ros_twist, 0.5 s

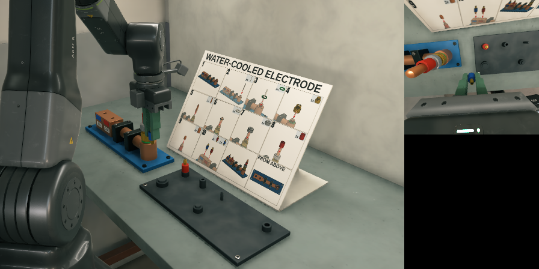R 457 194 129, 0 -1 -100, -17 -99 1, 17. Base. Camera -155 -508 555, 68 60 -42, 66 -75 0

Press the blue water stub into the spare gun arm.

twist: {linear: {x: 0.033, y: 0.231, z: 0.010}, angular: {x: 0.00, y: 0.00, z: 0.00}}
gripper: {position: 0.000}
cmd_vel: {linear: {x: 0.000, y: 0.000}, angular: {z: 0.000}}
